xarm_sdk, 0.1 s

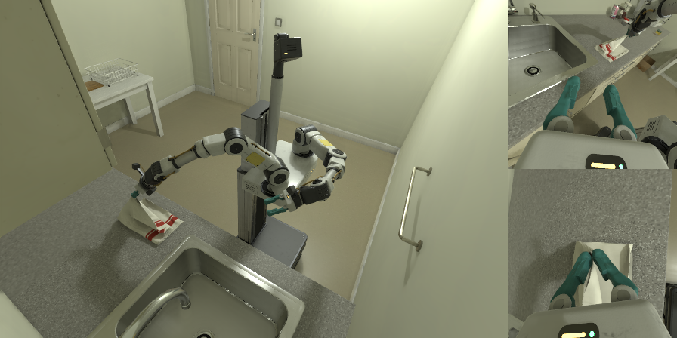R -397 -595 1019, -60 -35 -72, -30 93 -21, 2. L 155 -417 1113, -72 -60 -35, -65 76 4, 36. Camera 415 -995 1837, -38 66 -65, 85 52 3
right.set_servo_cartesian([-396.9, -595.2, 1019.2, -163.9, -41.5, -173.0])
right.set_gripper_position(18)
left.set_servo_cartesian([155.1, -417.3, 1112.7, 174.1, -69.6, -133.8])
left.set_gripper_position(422)

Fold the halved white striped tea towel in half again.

right.set_servo_cartesian([-403.3, -574.1, 999.0, -159.9, -39.0, -181.6])
right.set_gripper_position(0)
left.set_servo_cartesian([155.2, -417.4, 1112.7, 174.1, -69.6, -133.8])
